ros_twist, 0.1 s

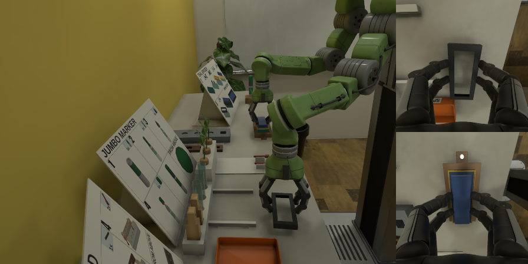R 412 -97 55, 0 -2 -100, -100 0 0, 31, tips 18 -24 146, 18 23 146, -18 23 146, -18 -24 146. L 413 502 41, 1 0 -100, -100 6 -1, 50, tips 18 36 146, 18 -30 146, -18 -31 146, -18 35 146. Base. Camera 525 1157 526, 13 -92 -38, -99 -11 -8

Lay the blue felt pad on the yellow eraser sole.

right_twist: {linear: {x: 0.001, y: -0.002, z: 0.011}, angular: {x: 0.00, y: 0.00, z: 0.00}}
right_gripper: {position: 0.033}
right_thumb: {thumb_x: 0.000, thumb_y: -0.020, thumb_z: 0.002}
right_index: {index_x: 0.000, index_y: 0.014, index_z: 0.001}
right_middle: {middle_x: 0.000, middle_y: 0.000, middle_z: 0.000}
right_ring: {ring_x: 0.000, ring_y: -0.015, ring_z: 0.002}
left_twist: {linear: {x: -0.003, y: -0.159, z: 0.123}, angular: {x: -0.03, y: 0.01, z: -1.29}}
left_gripper: {position: 0.036}
left_thumb: {thumb_x: 0.000, thumb_y: 0.000, thumb_z: 0.000}
left_index: {index_x: 0.000, index_y: 0.000, index_z: 0.000}
left_middle: {middle_x: 0.000, middle_y: 0.000, middle_z: 0.000}
left_ring: {ring_x: 0.000, ring_y: 0.000, ring_z: 0.000}
cmd_vel: {linear: {x: 0.000, y: 0.000}, angular: {z: 0.00}}
